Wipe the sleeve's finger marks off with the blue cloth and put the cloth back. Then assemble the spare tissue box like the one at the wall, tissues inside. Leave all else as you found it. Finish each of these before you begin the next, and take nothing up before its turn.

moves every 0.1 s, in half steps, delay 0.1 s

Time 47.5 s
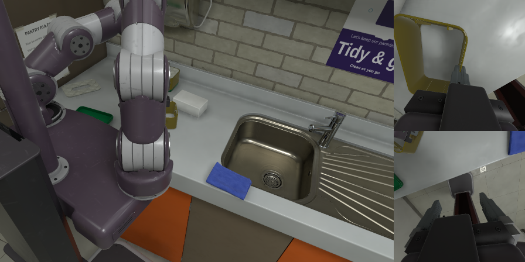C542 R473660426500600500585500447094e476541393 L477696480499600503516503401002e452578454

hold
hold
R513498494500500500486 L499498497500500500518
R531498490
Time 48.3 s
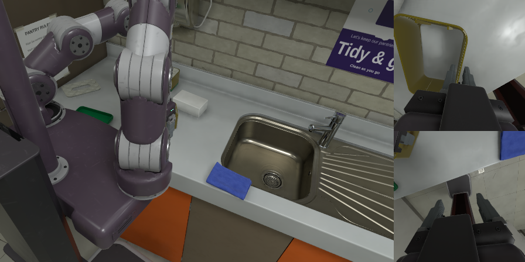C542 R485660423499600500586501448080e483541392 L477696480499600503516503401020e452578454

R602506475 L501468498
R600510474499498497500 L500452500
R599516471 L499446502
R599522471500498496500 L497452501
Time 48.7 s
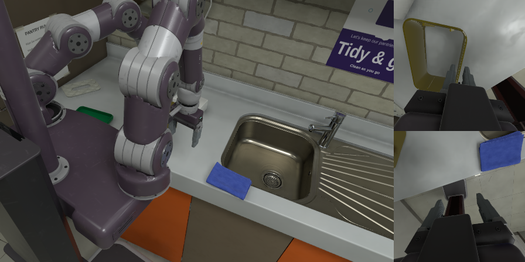C542 R507662418498600500586502450080e495542390 L478689480500600503516503401020e451573453

R602524475500498496500 L498466499
R601524477499498497500 L499482497
R597532475499498497500
R592544476
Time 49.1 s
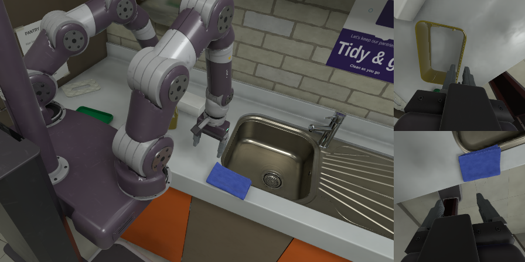C542 R528667413499600501587502451080e509547390 L478682480500600503516503401020e449567451

R582558482499498497500
R569564489
R545550494500498496500
R524532495
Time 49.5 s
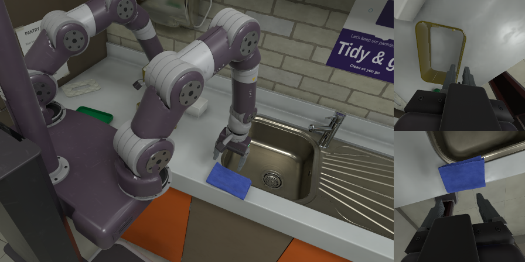C542 R546679409498600500588502452080e524558391 L478682480499600503516503401020e449567451

R508514498
R499504497 L494498499
hold
hold
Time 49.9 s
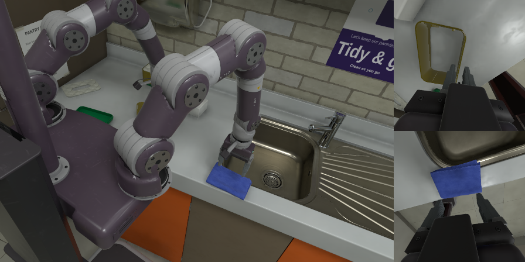C542 R549684409500600501588500453080e528562392 L478682480499600503516503401020e449567451

hold
hold
R497496498
L497500501
hold
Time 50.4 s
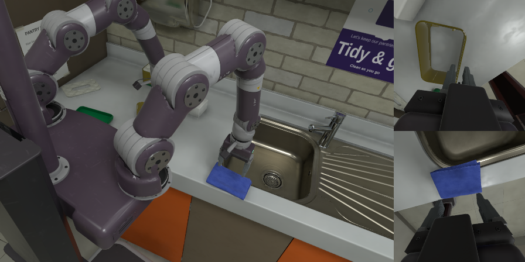C542 R549684409500600501588500453080e528562392 L478682480499600503516503401020e449567451

R497498501
hold
L497498498
R498508499
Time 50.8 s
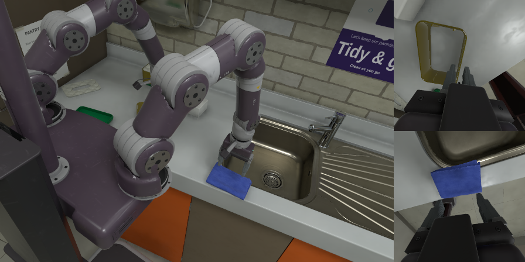C542 R549684409500600501588500453080e527562392 L477682480499600503516503401020e449568451

R499526502
R501550505
R504570509
R504574509500498500500
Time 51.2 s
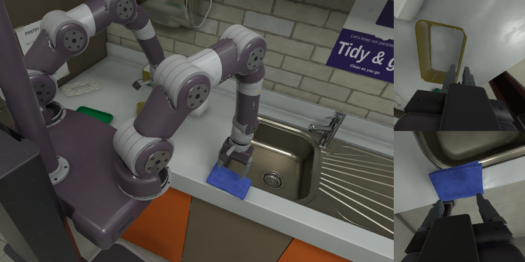C542 R549690409500600500588500453080e530567394 L477682480499600503516503401020e449567451

R503562506
R502544504
R497530501
R496518500
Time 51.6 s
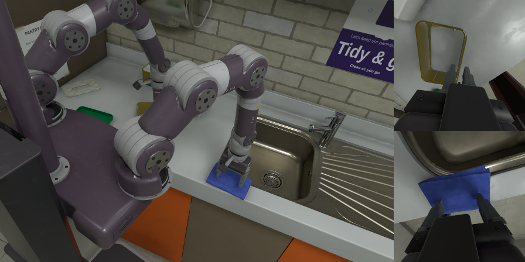C542 R551703411499600500588500453080e535579398 L477682480499600503516503401020e449567451

R498508499
hold
hold
hold
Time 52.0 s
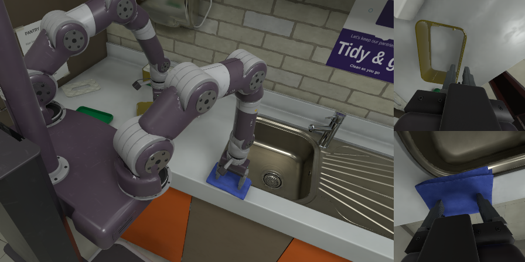C542 R551706411500600500588500453080e535581399 L477682480499600503516503401020e449567451

R498502499500500500490
R498500499500500500490
R498500499500500500490
R498500499500500500490
hold
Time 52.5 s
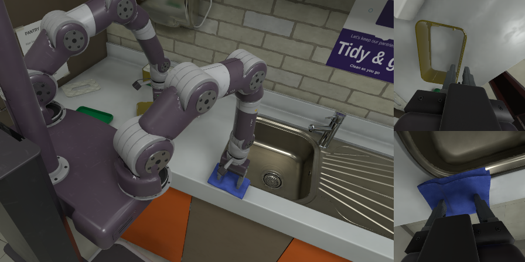C542 R551706411500600500588500453068e535582399 L477682480499600503516503401020e449567451

hold
R498502499500500500490
R497502498500500500490
R497500498500500500493
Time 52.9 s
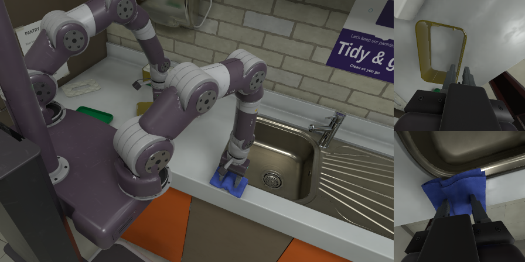C542 R551706411500600500588500453051e535582399 L477682480499600503516503401020e449567451

hold
hold
hold
R497500498500500500490
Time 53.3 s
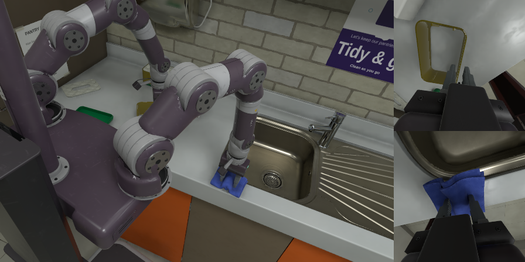C542 R551706411500600500588500453044e535581399 L477682480499600503516503401020e449567451

R497500498500500500490
R498500499500500500494
hold
hold
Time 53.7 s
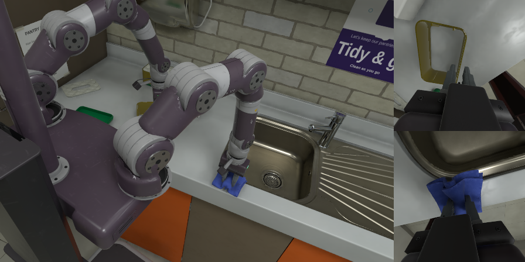C542 R551706411500600500588500453029e535581399 L477682480499600503516503401020e449567451

hold
R497500498500500500490
R497498498500500500490
R497498498500500500490
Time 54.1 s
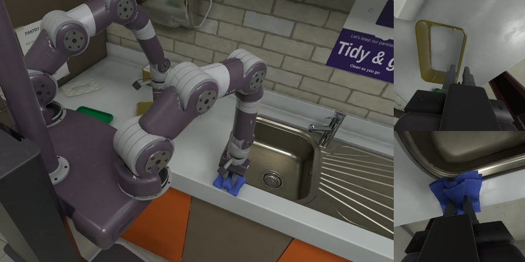C542 R551706411500600500588500453021e535581399 L477682480499600503516503401020e449567451

R497498498500500500490 L498498499
R497496498500500500491
R498498499500500500492
R498498499500500500492
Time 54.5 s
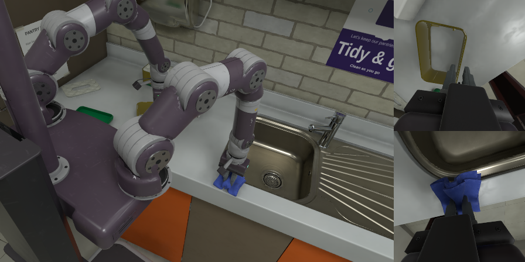C542 R550705411500600500588500453016e535581399 L477682480499600503516503401020e449567451

R498498499500500500492
hold
hold
R497490498 L493498512500500500510
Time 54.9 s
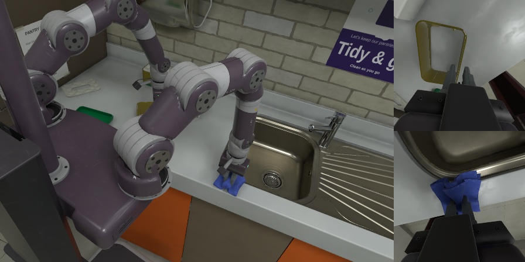C542 R551705411500600500589500454016e535581399 L477682480499600503516503401020e449567451

R497480498 L487498527
R495462501 L481498549498500499500
R490446506 L476496569497500498500
R478436515501494503500 L471498580
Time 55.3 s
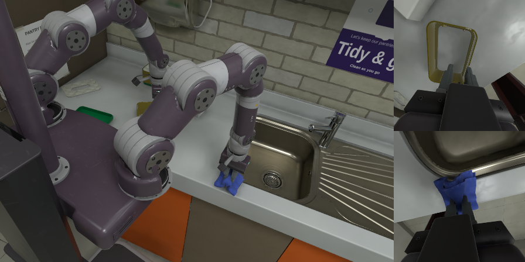C542 R550700411501600500589500454016e534577398 L475682488500600502516502401030e447569455

R465436526503490502500 L472500578498498499500
R452444539503486502500 L478502559
R442452550503482502500 L486504536
R434460559505478503500 L494502515
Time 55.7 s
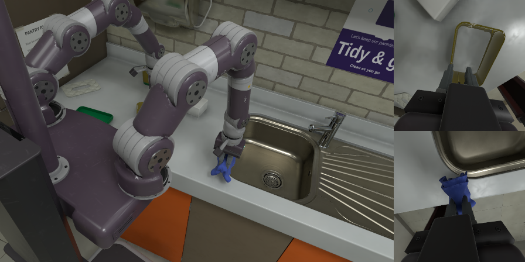C542 R542687418500600502592500461016e525566398 L470682503500600500517500401030e442575463

R430464566508476502500
R426472569508476502500
R422478568508476502500 L499498497500500500500
R424480569508476502500
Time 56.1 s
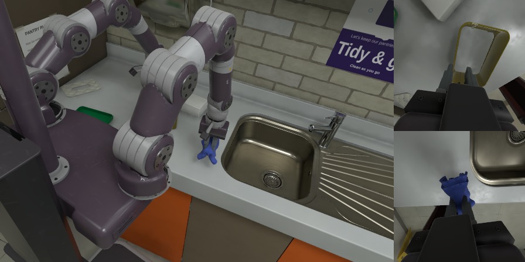C542 R527681432500600506597502476016e513560403 L470683504500600500517500401030e442576464

R425480568506476501500
R426484569507476499500
R426488569509474500500
R426488566509474500500
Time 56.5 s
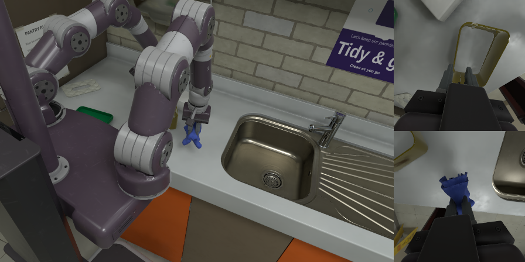C542 R512677447499599510600502492016e502559409 L470683504500600500517500401030e442576464

R423488562507476499500
R426492561507476499500
R432496555507476499500
R449498545507482499500
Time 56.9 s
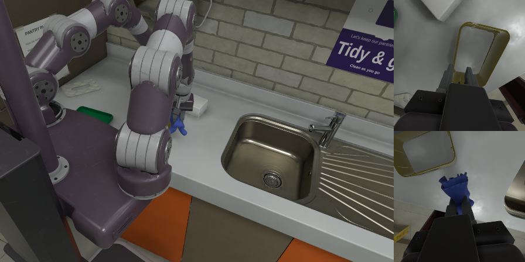C542 R497676460498599514600501509015e492560413 L470683504500600500517500401030e442576464

R466498531504488500500
R484498516
hold
L499498497
